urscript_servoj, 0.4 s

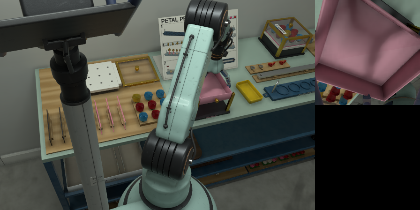R joints 42 34 94 7 46 134, 375 -362 130, -2 0 -100, -100 3 2, 142, tips 0 -88 142, 80 44 139, -80 44 139. Torso joints 272. Base. Camera -405 216 1030, 60 -27 -75, -33 -94 7
servoj([0.7417, 0.6004, 1.6444, 0.1197, 0.8103, 2.3471])
rq_move(0)
set_thumb([0.000, -0.088, 0.142])
set_index([0.080, 0.044, 0.139])
set_middle([-0.080, 0.044, 0.139])
set_torso([0.272])
set_base([0.000, 0.000, 0.0000])

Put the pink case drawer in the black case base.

servoj([0.7378, 0.6166, 1.6491, 0.1215, 0.7892, 2.3480])
set_thumb([0.001, -0.086, 0.142])
set_index([0.042, 0.037, 0.149])
set_middle([-0.043, 0.038, 0.148])
